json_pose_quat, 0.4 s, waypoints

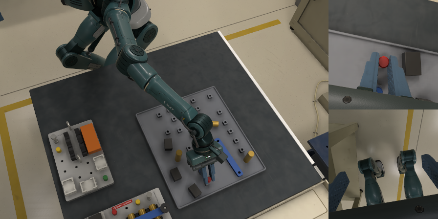R 416 -29 228, 0 0 -100, 0 -100 0, 110. L 170 918 53, 14 54 -83, 96 -27 -1, 14. Base. Camera 516 1039 1034, -35 -37 -86, -77 63 4
{"right": {"position": [0.416, -0.029, 0.228], "rotation": [0.000, 1.000, 0.000, 0.000], "gripper": 0.110}, "left": {"position": [0.170, 0.918, 0.053], "rotation": [0.180, -0.763, -0.577, -0.230], "gripper": 0.014}, "base": [0.000, 0.000, 0.000]}

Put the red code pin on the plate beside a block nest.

{"left": {"position": [0.182, 0.909, 0.114], "gripper": 0.000}}
